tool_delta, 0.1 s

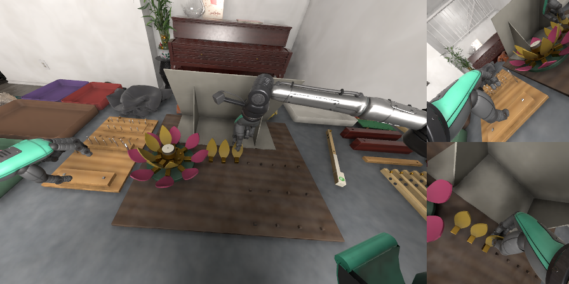R 110 367 350, -2 92 -40, 4 40 92, 0, tips 15 39 124, 24 52 126, 5 52 125, -10 41 57, -21 41 52. L -348 332 226, 15 91 39, -33 42 -84, 58, tips 15 -10 124, 24 -84 125, 6 -83 126, -10 -41 66, -21 -39 60. Base. Camera 429, 4 70 71, 100 -6 0

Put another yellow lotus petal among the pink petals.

R500499494t505533482i495482491m500485491r499501499l500500500 L500500500500500500501t500500500i500499500m500500500r500500500l500499499 B500500500
